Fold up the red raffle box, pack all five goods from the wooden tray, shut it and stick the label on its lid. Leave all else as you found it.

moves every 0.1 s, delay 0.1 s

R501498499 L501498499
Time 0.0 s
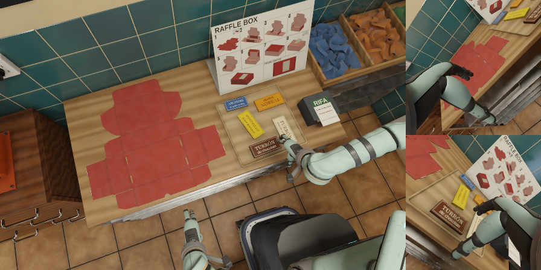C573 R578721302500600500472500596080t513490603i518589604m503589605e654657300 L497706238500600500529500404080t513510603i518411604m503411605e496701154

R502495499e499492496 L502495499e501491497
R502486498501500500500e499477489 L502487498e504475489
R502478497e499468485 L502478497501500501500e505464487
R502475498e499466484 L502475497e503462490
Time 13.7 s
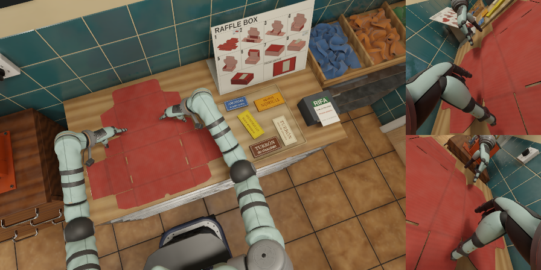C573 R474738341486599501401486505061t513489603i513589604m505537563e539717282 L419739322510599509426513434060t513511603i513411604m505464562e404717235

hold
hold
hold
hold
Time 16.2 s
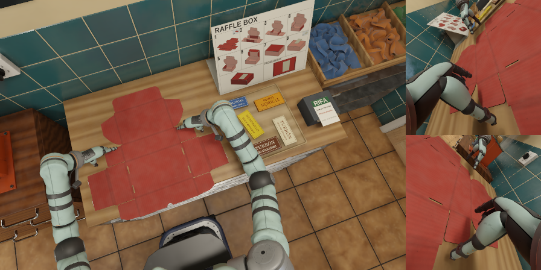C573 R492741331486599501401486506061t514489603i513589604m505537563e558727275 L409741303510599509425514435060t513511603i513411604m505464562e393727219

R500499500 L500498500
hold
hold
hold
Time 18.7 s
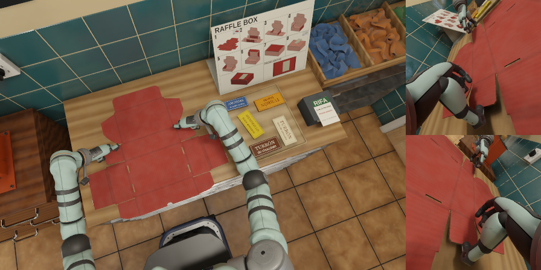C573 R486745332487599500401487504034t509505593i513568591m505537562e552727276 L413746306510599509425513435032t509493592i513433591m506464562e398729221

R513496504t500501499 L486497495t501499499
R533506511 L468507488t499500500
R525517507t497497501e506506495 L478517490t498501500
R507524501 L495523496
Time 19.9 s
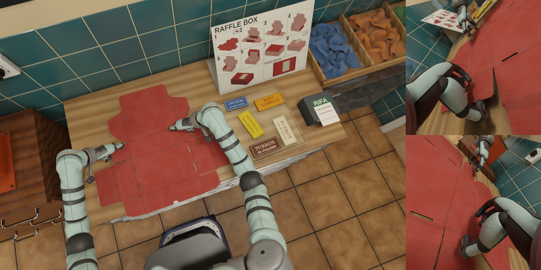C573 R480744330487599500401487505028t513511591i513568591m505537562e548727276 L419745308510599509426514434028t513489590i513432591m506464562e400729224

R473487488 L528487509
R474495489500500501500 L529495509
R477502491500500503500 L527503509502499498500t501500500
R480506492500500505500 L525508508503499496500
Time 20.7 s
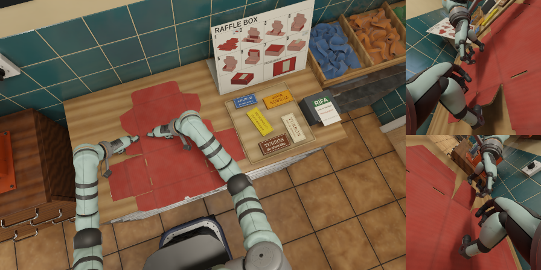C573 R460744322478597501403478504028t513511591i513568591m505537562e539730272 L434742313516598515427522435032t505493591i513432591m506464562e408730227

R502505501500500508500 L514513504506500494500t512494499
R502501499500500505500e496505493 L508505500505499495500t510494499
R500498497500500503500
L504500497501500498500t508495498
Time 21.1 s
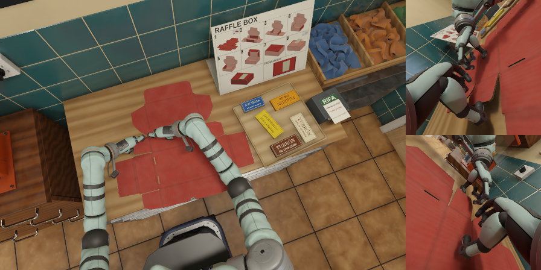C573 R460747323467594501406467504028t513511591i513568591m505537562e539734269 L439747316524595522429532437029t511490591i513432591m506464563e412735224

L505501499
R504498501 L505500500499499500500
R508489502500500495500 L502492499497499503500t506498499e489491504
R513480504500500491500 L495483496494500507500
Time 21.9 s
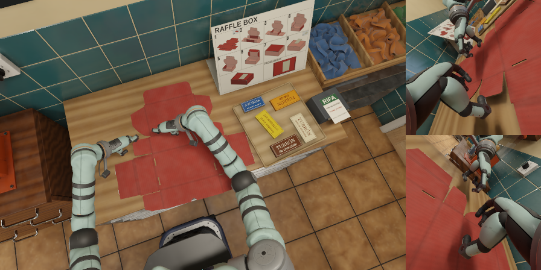C573 R468737326481598501402481504028t513511591i513568591m505537562e543727276 L432738312514598513426519435025t519486590i513432591m506464563e402727227

R517481505 L483480492
R507493501 L495493497
hold
hold
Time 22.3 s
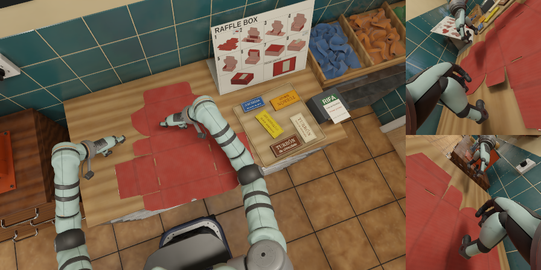C573 R476729329486599500401486505028t513511591i513568591m505537562e547721280 L423730309511599509426514434028t513489591i513432591m506464563e395721227

R500498499
hold
R508501500t501495504i500505505 L510500503t501505503i500495504
R521505504500502500500t500490509i500511511 L528504509500501500500t500510509i500489511
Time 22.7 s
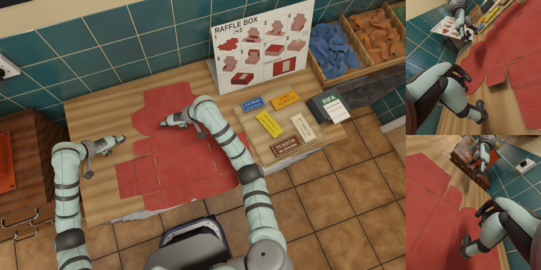C573 R476729329486599500401486504029t513511591i513568591m505537562e548721280 L424730310511599509426514434029t513489591i513432591m506464563e396721227

R531508507500503500500t500487513i500516513e516508495 L540507514500502501500t500513513i500484513
R535508507500503500500t499484509i500515507e517508494 L544507515500503501500t499516510i500484508
R535508506500503500500t501488505 L544507515t500512504
R532507506500502500500t500492500i501504499 L543507515501502500500
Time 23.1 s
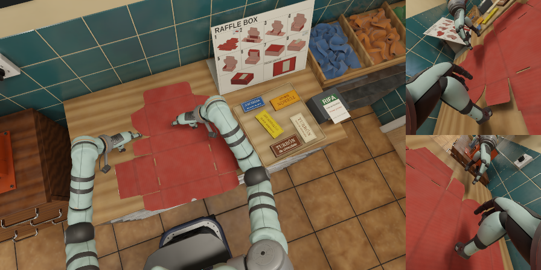C573 R490733332486599501401486509054t513495604i512586604m505537562e557725277 L441734316510599508424513437054t513505604i513413604m506464563e407721235

R531509506500502500500 L543507514501503499500t500503499
R530512506500503499500i500501500 L544506514e524489516
R524517505 L539512512501502500500e515487513
R513524502 L529522509e510490509
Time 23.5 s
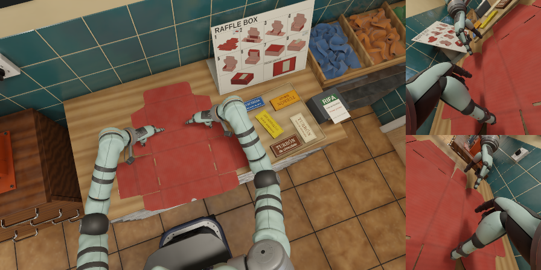C573 R502738335486599501402486512060t513490603i513589603m505537562e563726275 L458737322511599508422513439060t513510603i513411604m506464563e415718240

R504524500 L517526506e508497504
R499517499 L505523502
R498509498 L500516498
R499502498 L499506497
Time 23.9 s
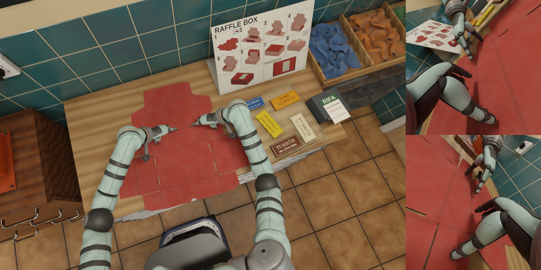C573 R505748336486599501402486512061t513489603i513589604m505537562e563730272 L467749326511599508421513440060t513510603i513411604m506464563e419717241

R497500498 L496502497
R492500498 L490502497
R484500496500500501500 L483502494500499499500t501502500
R476499494500499501500t501503501 L476502492
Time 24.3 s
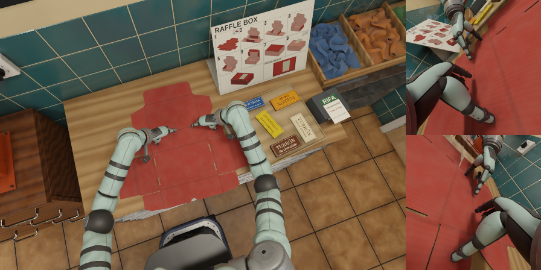C573 R504748335487599501402487512063t512487602i513589604m505537562e562730272 L466749325510599508421513440058t513508603i513411604m506464563e418717241

R471499493500498500500 L471502490501498499500t500503499
R470499493500498500500t502506502e480502502 L469502489501498499500
R469499492500498501500e479503501 L468502489500498499500t499503498
R469499491500498501500t502506502e480501501 L468502489500498499500t498504498
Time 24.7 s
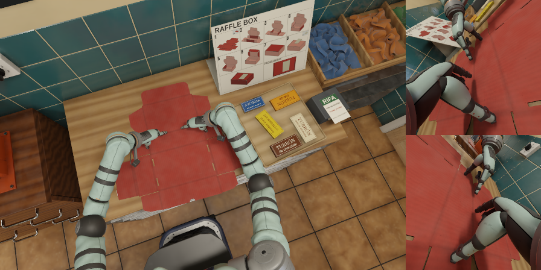C573 R493749333487599501401487510063t512487602i513589604m505537562e556730273 L455749321510599509422513438059t514509604i513411604m506464563e410720236

R470499492501498501500 L470501489500498499500t499503498
R473499493501498501500t502506502 L473501489t498502499
R478499493 L478501492500499500500t500501499
R486500495t501506501 L485500494t496499500
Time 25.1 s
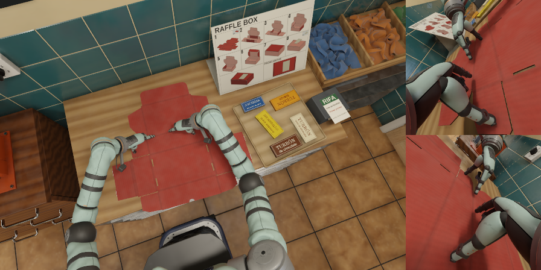C573 R481748330487599501401487507062t513488603i513589604m505537562e548730273 L443749317510599509424513436061t513511602i513411604m506464563e403722231

R492498497t501505501 L492500496t500499500
R497495499 Lt498499500
R506487501 L498499499t503500500
R518476503t500499500 Lt503500500
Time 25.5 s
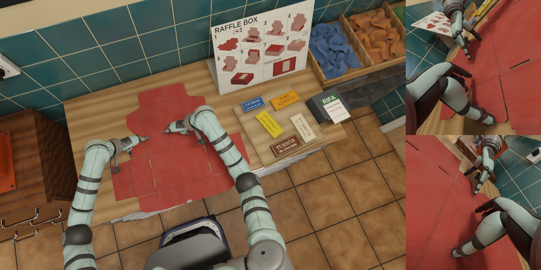C573 R477747329487599501401487506057t514493604i513589604m505537562e547729274 L439749316510599508425513436060t512510602i513411604m506464563e400722229

R529477504t499496499 Lt504500500
R537490503
R532498502499499500500 Lt502500500
R515500500 Lt501500499
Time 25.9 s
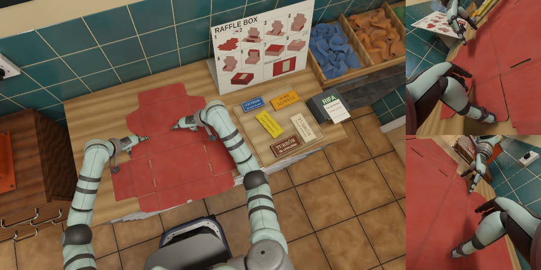C573 R488741331486599501401486507059t513491603i513589604m505537562e554728275 L438749316510599508424513436060t515510602i513411604m506464563e400722229

R503499499 L500500499501499499500t500500499
Lt498499500
Lt502498501
L500499499500500500500t502496502
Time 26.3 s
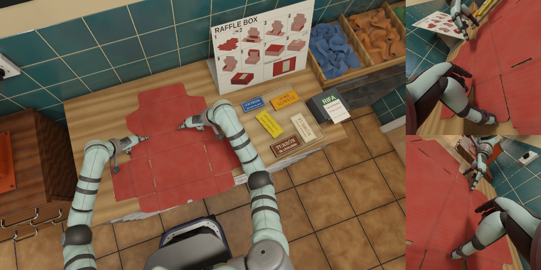C573 R492741331486599500401486506060t513490603i513589604m505537562e557728275 L438749316511599509425514435061t515511601i513411604m506464563e400723229

R500499500 Lt501495502
Lt499495501
Lt501496501
Lt499496501
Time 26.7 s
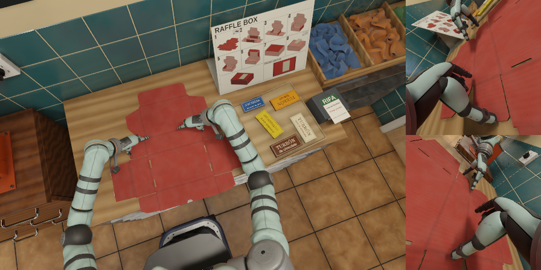C573 R492741331486599500401486506060t513490603i513589604m505537562e557727275 L438749316510599508425513435060t515510602i513411604m506464563e400722229

R500499499 Lt499497500
Lt502498500
Lt501498501
Lt501498501
Lt498498501
Lt501498500
hold
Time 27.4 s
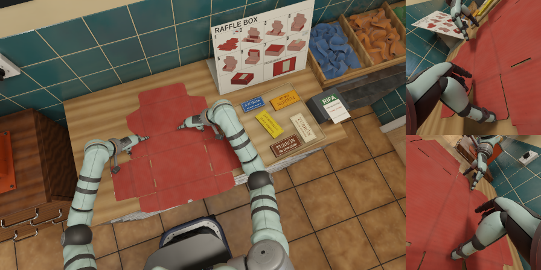C573 R492741331486599500401486506060t513490603i513589604m505537562e557728275 L438749316510599509425513435058t515508602i513411604m506464563e400722229

Lt498498500
Lt502498501
hold
Lt501498501
Lt500498500
Lt498498500
Lt502499500
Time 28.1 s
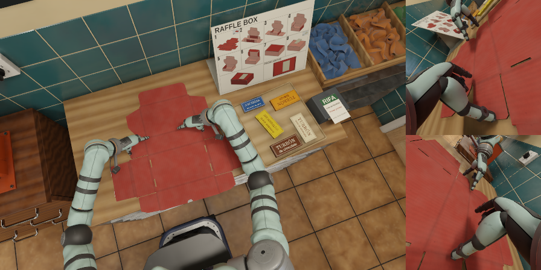C573 R492741331486599500401486506060t513490603i513589604m505537562e557728275 L438749316510599509425513435058t515508602i513411604m506464563e400722229

Lt501499500
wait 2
Lt500498501
Lt498498501
Lt502499501
Lt501499500
Lt501499500
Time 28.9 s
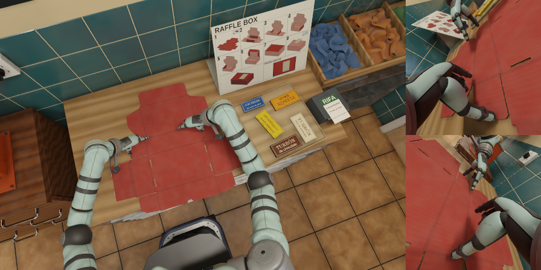C573 R492741331486599500401486506060t513490603i513589604m505537562e557728275 L438749316510599509425513435058t515508603i513411604m506464563e400722229

Lt500499500
Lt498498500
Lt502499500
Lt501499500
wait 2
Lt500498501
Lt498498500
Lt502499501
Lt501499500
hold
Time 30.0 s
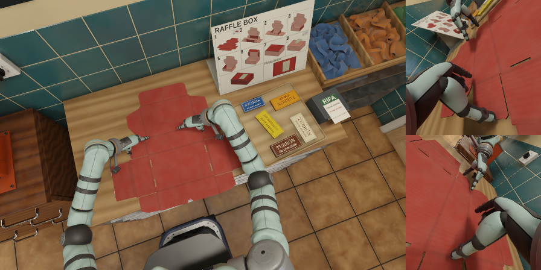C573 R492741331486599500401486506060t513490603i513589604m505537562e557728275 L438749316510599509425513435058t515508602i513411604m506464563e400722229

Lt499498500
Lt502499501
Lt501499501
hold
Lt499498500
Lt501499500
L500500498
Lt500499500
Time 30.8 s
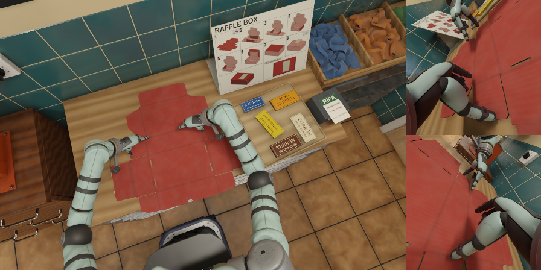C573 R492741331486599500401486506060t513490603i513589604m505537562e557728275 L438749316510599509425513435057t515508602i513411604m506464563e400723229

hold
Lt498499500
Lt502499500
Lt501499500
R502498500t500507501i500492501
R511498502500501500500t500511498i500486495e502501499 Lt500499500
R521498503500502500500t500515492i500484489 Lt498499501
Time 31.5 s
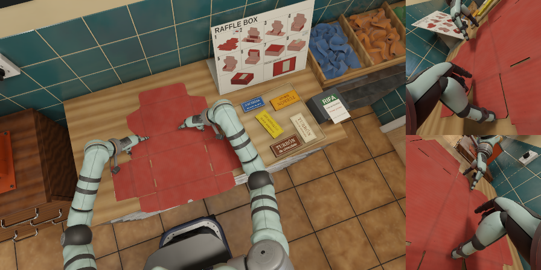C573 R493741332486599500401486506055t513493604i513584605m505537562e557727275 L438749316510599508425513435057t515507602i513411604m506464563e400723229

R525499503500502500500t500514487i500488487 Lt502499501
R526499504t500511489i500497494 Lt501499501
R525500504500501500500t499504494i500497497
R524499504500502500500t500502498i500500499 Lt500499500
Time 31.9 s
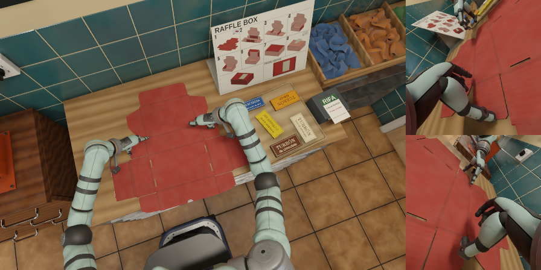C573 R504741334486599501401486508031t513510592i513570593m505537562e562728274 L438749316510599508425513435058t515508603i513411604m506464563e400723229

R524498503500502500500t500504501i501493497m500500499 Lt498498500
R523501503t500499500i500499499m500500501 Lt502499500
R518508502500501499500t500506499i501494498m500500499 Lt501499500
R510515501t500499498i500502500m500500501e498507495
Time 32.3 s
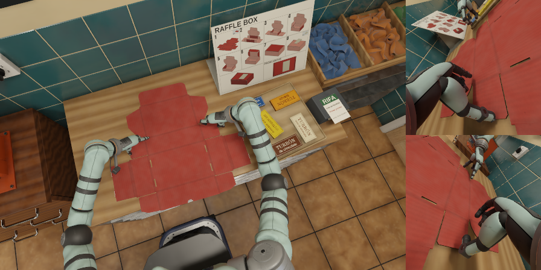C573 R515743336486599501402486511027t513511592i513566591m505537562e569728272 L438749316510599509425513435057t515508602i513411604m506464563e400723229

R504520500500501500500t500500499e493510494 Lt500499500
R500522499 Lt498498500
R499516499t500499500 Lt502499501
R498509498
